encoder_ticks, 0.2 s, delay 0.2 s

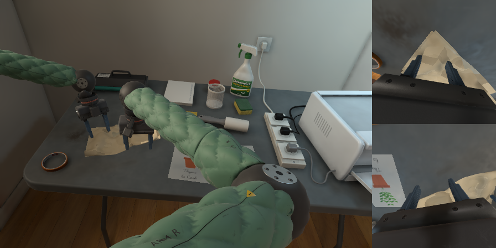R joints 73 5 -96 88 72 -81 32, 666 246 74, 0 0 -100, -81 59 0, 70. L joints 36 73 -61 106 89 -63 -71, 617 461 21, -3 -34 -94, 100 -9 1, 60. Torso joints 686. Camera 348 -307 685, 55 55 -63, 74 -67 6
2874,2100,952,3051,2871,1121,2413,70,2461,2875,1352,3250,3057,1327,1246,60,686

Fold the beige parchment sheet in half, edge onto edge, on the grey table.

2874,2100,952,3051,2871,1121,2413,70,2458,2873,1351,3244,3055,1330,1243,60,686
